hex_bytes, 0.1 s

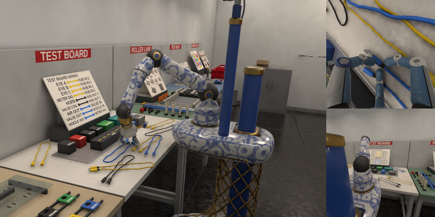R -142 591 1500, 15 85 50, -25 52 -81, 24, tips 0 -21 133, 17 9 132, -18 7 131. Base. Camera 597, 1 25 97, 100 -5 0

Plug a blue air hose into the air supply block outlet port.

800800800800800800DCC8008278007E77F07FE81B7F07FC800800800
